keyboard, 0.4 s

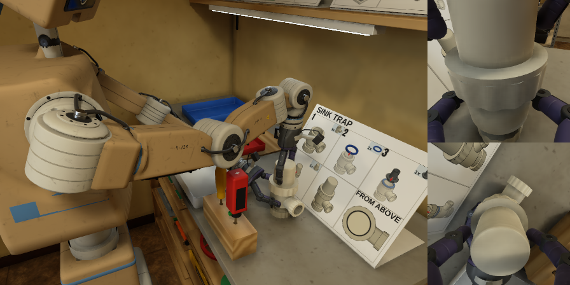R 198 480 722, 0 100 -1, -51 -1 -86, 69, tips 0 -43 146, 0 43 147. L 198 565 720, 76 26 -60, -62 0 -78, 62, tips 0 39 146, 0 -39 146. Base. Camera 624, -1 47 88, 100 1 0

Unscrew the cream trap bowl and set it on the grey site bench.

R> f1 s1 x12 thumb 0 7 0 index 0 -7 0 L> x15
